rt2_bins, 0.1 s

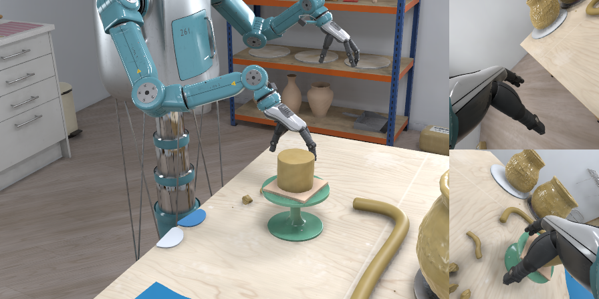R 567 -241 1001, 0 0 -100, 99 -12 0, 96, tips 15 -13 122, 21 108 123, 4 109 124. L 475 357 1080, 0 0 -100, -100 0 0, 96, tips 15 12 123, 21 -106 124, 4 -106 125. Camera 1134 -1548 1664, -46 78 -41, 87 49 -4

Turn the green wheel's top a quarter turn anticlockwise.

0 128 128 121 128 128 128 0 128 128 128 128 128 128 128 128 128 128 128 128 128 128 128 0 128 128 128 128 128 128 128 128 128
